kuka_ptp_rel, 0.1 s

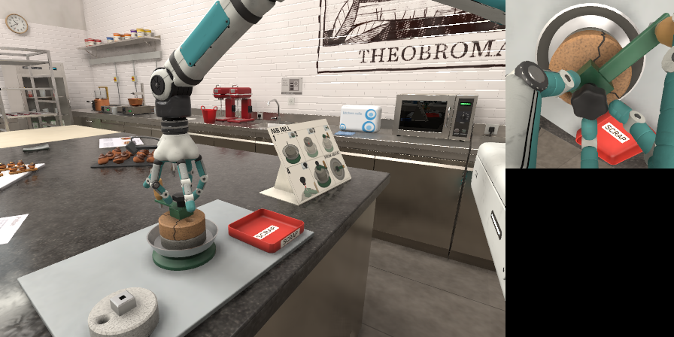R joints 0 53 72 0 55 105, 718 -2 164, -1 0 -100, -27 -96 0, 42, tips 0 -29 147, 107 -35 134, 17 23 147, -17 23 146, -112 -36 130. Torso joints 867. Camera 229 457 411, 51 -82 -27, -85 -53 -1

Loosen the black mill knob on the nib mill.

GRIP(39.4)
SET_thumb({thumb_x 0.0, thumb_y 1.3, thumb_z 0.0})
SET_index({index_x 3.3, index_y -1.1, index_z -2.5})
SET_middle({middle_x -0.7, middle_y -2.1, middle_z 0.0})
SET_ring({ring_x 1.2, ring_y -1.1, ring_z 0.0})
